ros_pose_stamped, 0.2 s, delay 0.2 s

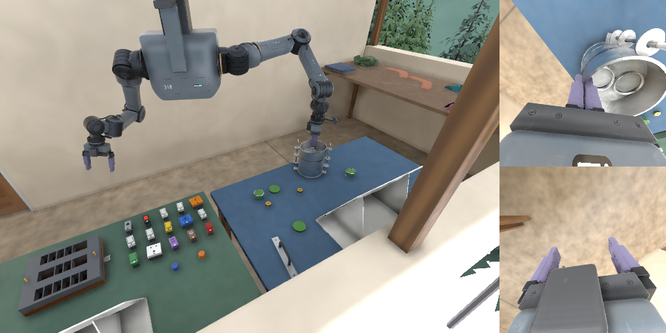R 249 -426 150, 17 -18 -97, -1 -98 18, 94. L 114 626 138, 0 -1 -100, 95 -31 0, 7. Base. Camera 1213 240 835, -80 3 -60, 6 100 -3
right_pose: {position: {x: 0.2487, y: -0.4263, z: 0.1496}, orientation: {x: 0.992, y: 0.001, z: 0.086, w: 0.089}}
right_gripper: {position: 0.0940}
left_pose: {position: {x: 0.1141, y: 0.6263, z: 0.1384}, orientation: {x: 0.809, y: 0.587, z: -0.003, w: 0.002}}
left_gripper: {position: 0.0069}
base: {forward: 0.0000, left: 0.0000, turn_left: 0.000}

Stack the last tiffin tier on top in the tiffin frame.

right_pose: {position: {x: 0.2489, y: -0.4268, z: 0.1498}, orientation: {x: 0.992, y: 0.001, z: 0.086, w: 0.089}}
left_pose: {position: {x: 0.1149, y: 0.6269, z: 0.1421}, orientation: {x: 0.808, y: 0.590, z: 0.001, w: 0.002}}
left_gripper: {position: 0.0000}
base: {forward: 0.0001, left: 0.0000, turn_left: 0.000}
